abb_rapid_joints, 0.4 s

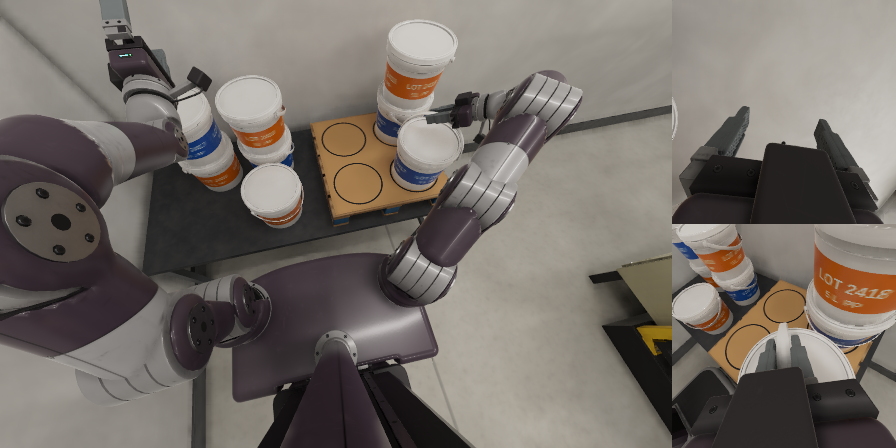R joints 47 52 0 73 -121 -73 58, 535 -434 376, 57 59 -57, 72 -69 0, 21. L joints 6 -16 28 118 0 -55 86, 527 236 675, 96 10 25, -24 -10 97, 94. Torso joints 545. Base. Camera 0 -13 897, 39 -8 -92, -19 -98 0
T_ROB_R: MoveAbsJ [47.3,52.1,0.2,73.5,-121.1,-72.9,58.2], vmax, fine, tool0;
T_ROB_R: g_MoveTo 21.2;
T_ROB_L: MoveAbsJ [6.1,-15.7,27.6,118.5,-0.4,-54.9,86.2], vmax, fine, tool0;
T_ROB_L: g_MoveTo 94.0;
Set_torso [544.7];
Set_base [0.0,0.0,0.0];

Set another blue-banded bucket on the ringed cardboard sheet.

T_ROB_R: MoveAbsJ [47.3,52.3,0.2,73.4,-121.0,-72.8,58.0], vmax, fine, tool0;
T_ROB_R: g_MoveTo 46.2;
T_ROB_L: MoveAbsJ [6.0,-15.6,27.6,118.4,-0.3,-54.9,86.2], vmax, fine, tool0;
Set_base [0.0,-0.1,0.0];
